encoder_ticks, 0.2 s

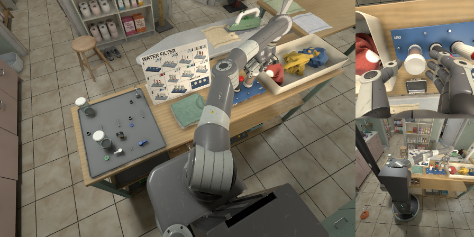R joints 36 97 -109 43 66 122 160, 476 -626 158, 0 0 -100, 15 99 0, 66, tips 0 -45 176, 30 43 178, 0 44 179, -30 43 178. Torso joints 896. Base. Head -26 60. Camera 0 127 888, 45 -22 -87, -44 -90 0
2455,3146,804,2543,2803,3438,3867,66,0,-45,176,30,43,178,0,44,179,-30,43,178,896,0,0,2048,1752,2730

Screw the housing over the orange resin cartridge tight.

2451,3137,826,2542,2786,3425,3607,66,0,-46,176,30,43,178,0,43,179,-30,43,178,894,0,0,2048,1752,2730
